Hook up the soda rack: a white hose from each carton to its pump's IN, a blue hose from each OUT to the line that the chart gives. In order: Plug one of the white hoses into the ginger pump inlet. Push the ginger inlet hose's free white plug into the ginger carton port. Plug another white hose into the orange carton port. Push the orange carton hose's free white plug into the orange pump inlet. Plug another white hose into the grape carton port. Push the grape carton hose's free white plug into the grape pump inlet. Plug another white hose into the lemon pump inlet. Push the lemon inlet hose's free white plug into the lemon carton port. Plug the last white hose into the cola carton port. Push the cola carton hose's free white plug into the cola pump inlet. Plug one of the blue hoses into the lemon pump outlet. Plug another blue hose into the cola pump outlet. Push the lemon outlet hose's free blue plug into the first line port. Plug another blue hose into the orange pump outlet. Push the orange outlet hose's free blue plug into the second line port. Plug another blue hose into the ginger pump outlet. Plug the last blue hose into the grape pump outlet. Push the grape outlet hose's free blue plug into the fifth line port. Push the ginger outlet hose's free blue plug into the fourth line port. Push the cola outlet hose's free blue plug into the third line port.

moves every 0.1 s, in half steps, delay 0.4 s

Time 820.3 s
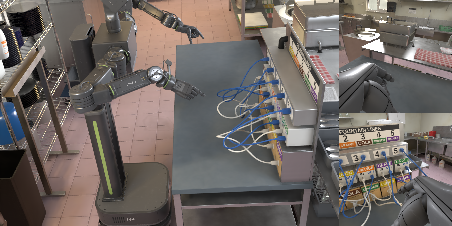C534 R507718612547571553575500434061t512489603i512589604m506537562r492533555l482533550e400692572 L518735787544571444422499438057t512508604i513413605m505464563r492466555l482467550e418675826

hold
hold
hold
hold
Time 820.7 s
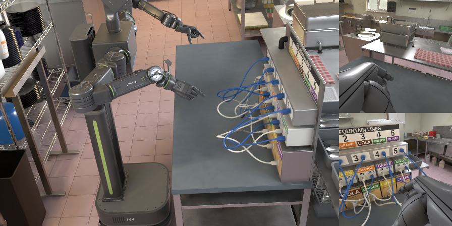C534 R507718612547571553575500434061t512489603i512589604m506537562r492533555l482533550e400692572 L518735787544571445422499438061t512511603i512411604m505464563r492466555l482467550e418675826

hold
hold
hold
hold
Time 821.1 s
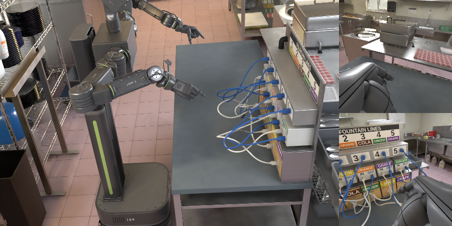C534 R507718612547571553575500434061t512489603i512589604m506537562r492533555l482533550e400692572 L518735787544571444422499438060t512510603i512411604m505464563r492466555l482467550e418675826

hold
hold
hold
hold
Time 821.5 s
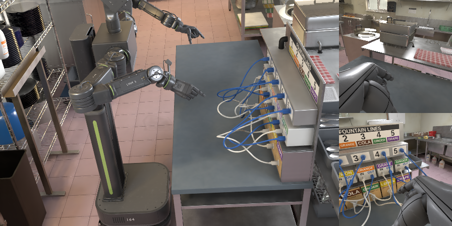C534 R507718612547571553575500434061t512489603i512589604m506537562r492533555l482533550e400692572 L518735787544571444422499438060t512510603i512411604m505464563r492466555l482467550e418675826

done
